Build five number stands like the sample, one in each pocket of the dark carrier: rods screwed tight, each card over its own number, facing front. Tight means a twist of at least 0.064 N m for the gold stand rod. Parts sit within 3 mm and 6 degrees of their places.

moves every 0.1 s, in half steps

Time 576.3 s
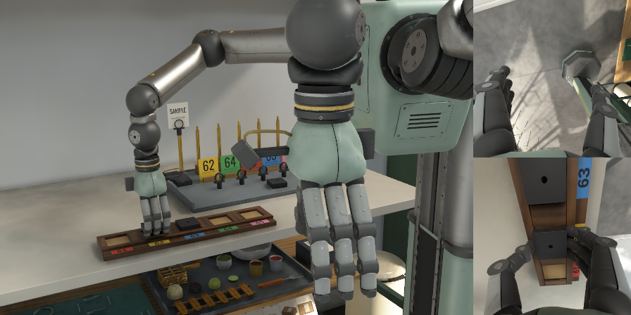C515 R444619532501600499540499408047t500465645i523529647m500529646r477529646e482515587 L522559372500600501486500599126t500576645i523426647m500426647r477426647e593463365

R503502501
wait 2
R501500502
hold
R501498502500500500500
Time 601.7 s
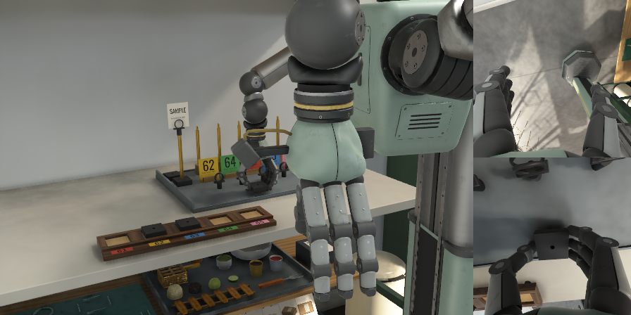C515 R511621611501600500593499537046t500468644i523531646m500531646r477531646e567510638 L522558372500600500486500599126t500576645i523426647m500426647r477426647e593463365

R478496486
R478496484500498500500
R478498484500498500500
R478498484
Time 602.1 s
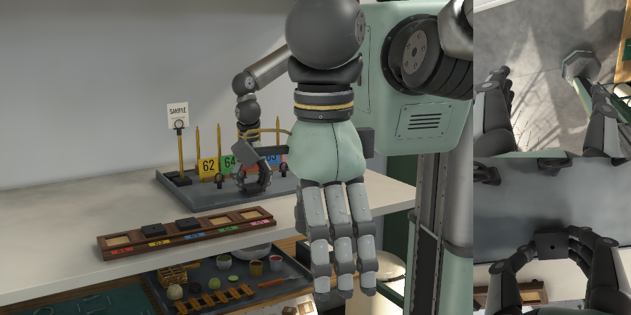C515 R506621608502600500592498538046t500468644i523531646m500531646r477531646e561512638 L522558372500600500486500599126t500576645i523426647m500426647r477426647e593463365

R478496486500498500500
R481496487
R483496490501498502500
R486496493
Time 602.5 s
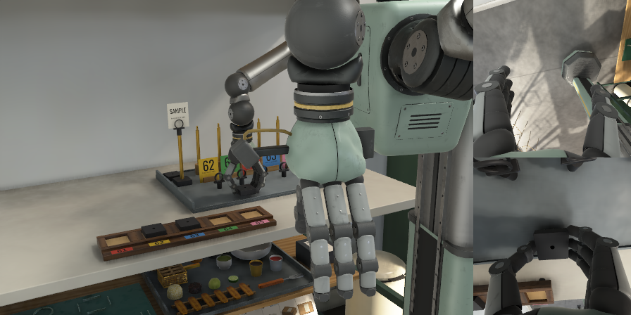C515 R501621605502600500592499539046t500468644i523531646m500531646r477531646e555513638 L522558372500600500486500599126t500576645i523426647m500426647r477426647e593463365

R489496494500498500500
R491498495
R496498495
R499498498
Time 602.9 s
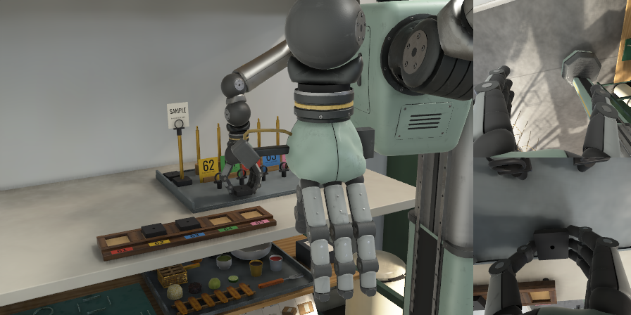C515 R499621604502600500592498540046t500468644i523531646m500531646r477531646e553514638 L522558372500600500486500599126t500576645i523426647m500426647r477426647e593463365

hold
R502496499
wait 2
R502494499
R501494497
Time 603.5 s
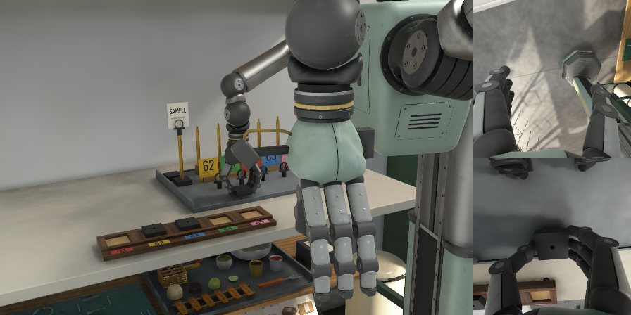C515 R499621604502600500592498540046t500468644i523531646m500531646r477531646e552514638 L522558372500600500486500599126t500576645i523426647m500426647r477426647e593463365

R498492496
R498488495
R497486493
R495488489
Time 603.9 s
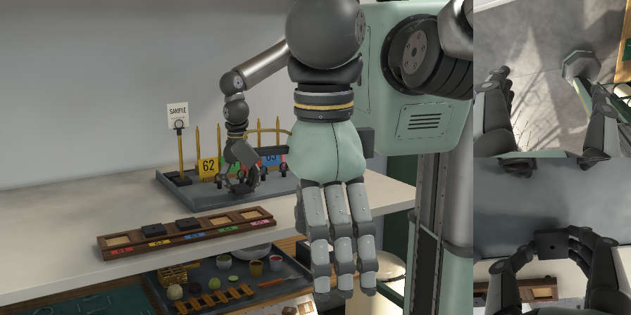C515 R498619603502600500592498540046t500468644i523531646m500531646r477531646e552514638 L522558372500600500486500599126t500576645i523426647m500426647r477426647e593463365

R494488485501498502500
R493488484
R494490481
R492492477
